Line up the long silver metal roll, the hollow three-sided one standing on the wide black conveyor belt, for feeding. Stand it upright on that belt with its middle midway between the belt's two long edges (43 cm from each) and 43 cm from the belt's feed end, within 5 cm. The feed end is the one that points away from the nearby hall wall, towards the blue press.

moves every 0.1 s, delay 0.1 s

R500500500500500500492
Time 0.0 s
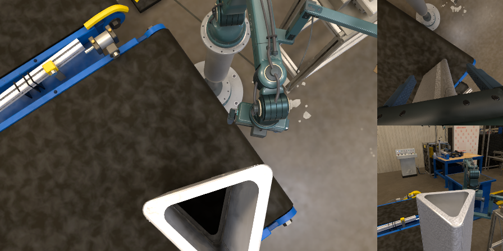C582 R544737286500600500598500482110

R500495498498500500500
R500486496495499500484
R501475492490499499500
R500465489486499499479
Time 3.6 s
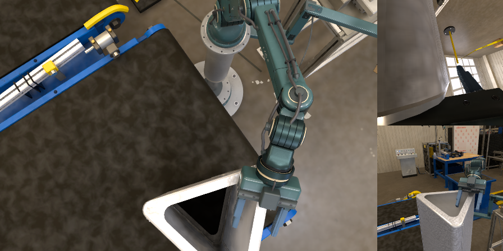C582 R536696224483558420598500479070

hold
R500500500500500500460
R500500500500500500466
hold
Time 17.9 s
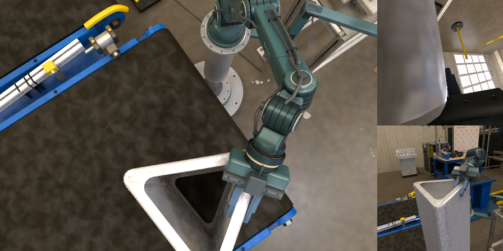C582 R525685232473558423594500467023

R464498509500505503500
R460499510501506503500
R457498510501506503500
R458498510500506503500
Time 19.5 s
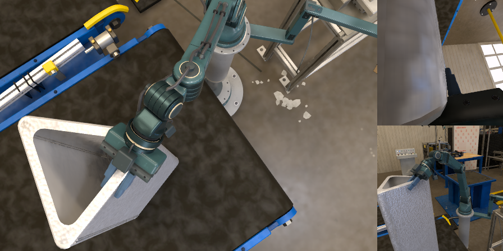C582 R462687244451557434581500441023

R486510505
R494510503
R502508502502500503500
R508506501502501504500
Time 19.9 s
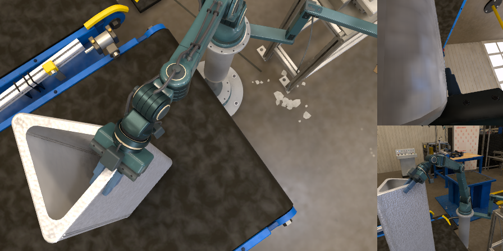C582 R456692245450557434579500439023

R511503499502500504500
R512504498502500504500
R512504498502500504500
R511505498502500504500
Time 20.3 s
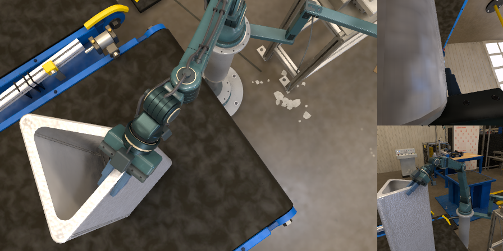C582 R461694244448555435579502439023

R509505499502500504500
R504503500502500503500
hold
R500502500
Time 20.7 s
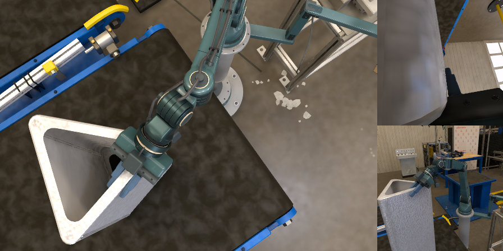C582 R464695244446554436579505438023

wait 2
R500503500501499499540
R500502500501499499540
R499501501502500500540
R499501500502501501537
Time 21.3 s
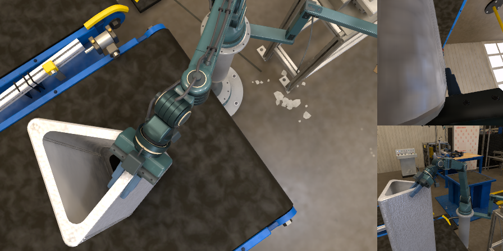C582 R464695243448555435579503439032

R500502500501501501500
R501501501
R504495505
R508489510
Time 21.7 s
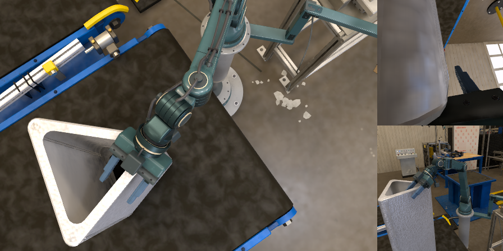C582 R464696244447556436579505439062

R513480517
R518474523500500500540
R521472527
R522473529
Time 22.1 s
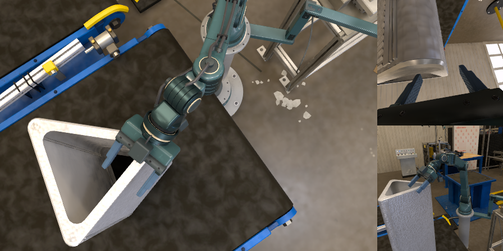C582 R470688250447555436579505439090

R524475530
R525478531
R525480532
R523483530
